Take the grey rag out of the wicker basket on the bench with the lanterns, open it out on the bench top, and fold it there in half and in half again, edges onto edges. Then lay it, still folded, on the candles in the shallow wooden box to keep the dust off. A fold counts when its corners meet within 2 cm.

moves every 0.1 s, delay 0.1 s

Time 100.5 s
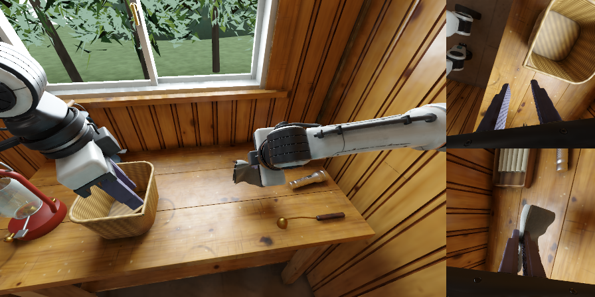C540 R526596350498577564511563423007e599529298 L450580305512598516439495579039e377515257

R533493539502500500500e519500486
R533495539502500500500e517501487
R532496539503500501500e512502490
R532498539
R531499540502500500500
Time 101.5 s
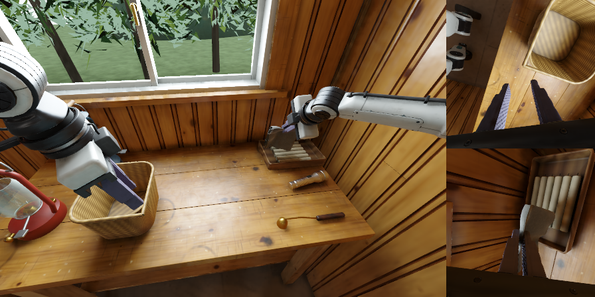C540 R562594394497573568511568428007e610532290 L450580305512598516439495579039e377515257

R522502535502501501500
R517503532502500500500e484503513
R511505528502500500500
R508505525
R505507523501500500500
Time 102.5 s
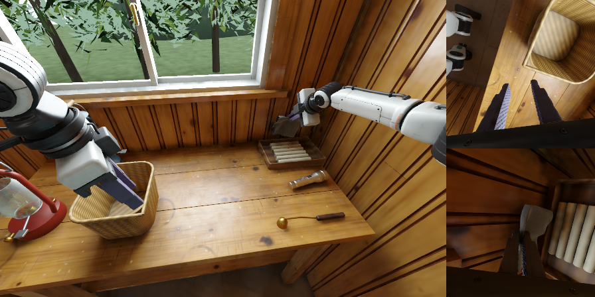C540 R575598420497570571510571430007e596538300 L450580305512598516439495579039e377515257

hold
hold
hold
hold
hold
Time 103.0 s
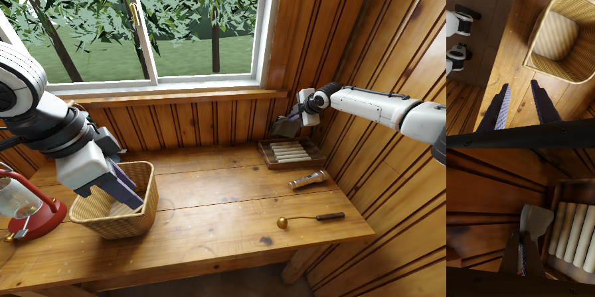C540 R574598420497570571510571430007e596538300 L450580305512598516439495579039e377515257

hold
hold
hold
hold
hold
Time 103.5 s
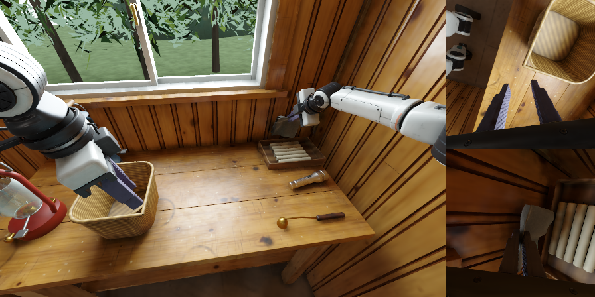C540 R574598420497570571510571430007e596538300 L450580305512598516439495579039e377515257

hold
hold
hold
hold
hold
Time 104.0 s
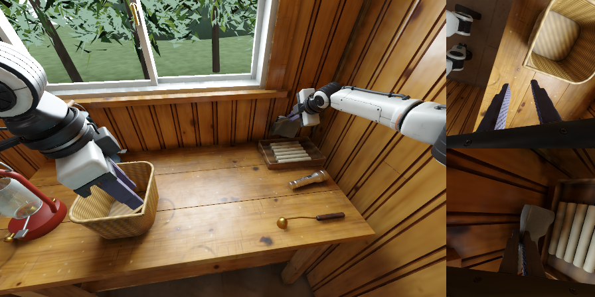C540 R574598420497570571510571430007e596538300 L450580305512598516439495579039e377515257

hold
hold
hold
hold
hold
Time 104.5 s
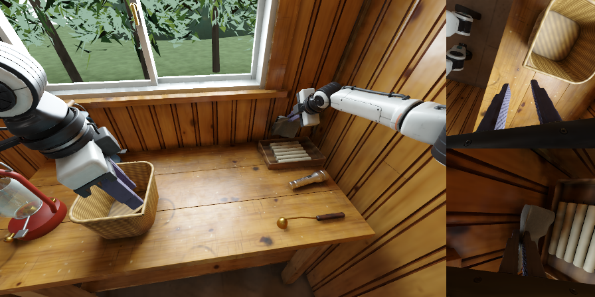C540 R574598420497570571510571430007e596538300 L450580305512598516439495579039e377515257

hold
hold
R500505501
R500510502
R501513502
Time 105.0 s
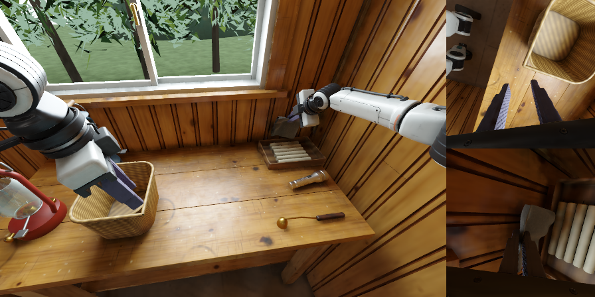C540 R574600420497571571510571430007e595539300 L450580305512598516439495579039e377515257

R502512500
R502513492501500500500
R503515483502500500500
R503517478503500500500
R503518477502500501500e520499488
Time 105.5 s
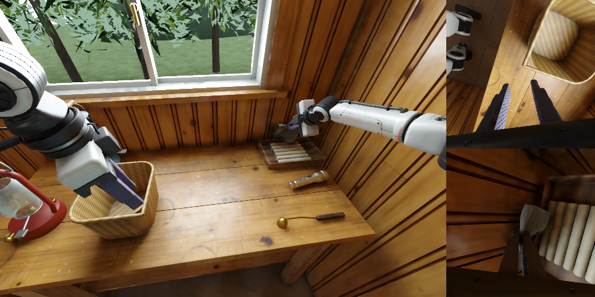C540 R576608415497569572510572432007e599541298 L450580305512598516439495579039e377515257

R503519478502500501500e518501487
R503519478502500500500e517507487
R503520478502500500500
R502519479503500501500
R502518480503500501500
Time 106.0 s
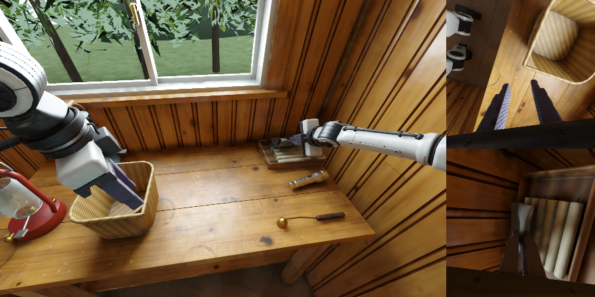C540 R577618403497565576509575435007e609544291 L450580305512598515439495579039e377515257

R503517482503500501500
R502513486
R501509489501499500500
R501506491
R502505493500500500500
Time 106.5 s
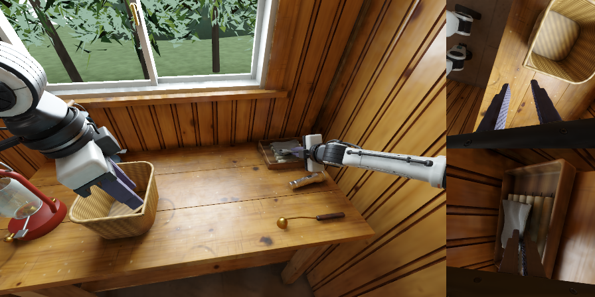C540 R578625394496562578509578438007e615550284 L450580305512598516439495579039e377515257

R501504496
hold
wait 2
R500499500500500500503
R500498500500500500513
R500498501
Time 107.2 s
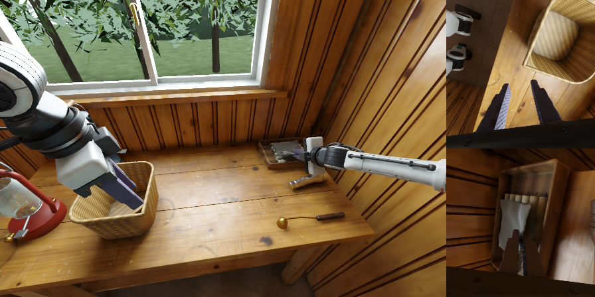C540 R578626393496563578509578438007e616550283 L450580305512598516439495579039e377515257

R500498501500500500523
R500498500
R500497498
R501493491
R503489483500500500503
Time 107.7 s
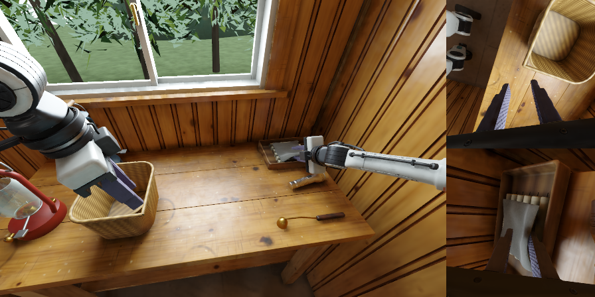C540 R578625392496563578509578438030e616550283 L450580305512598516439495579039e377515257

R503484477499500500500
R502479474497500500507
R501474472496500499500
R500470472494500499503
R499468477490500499500
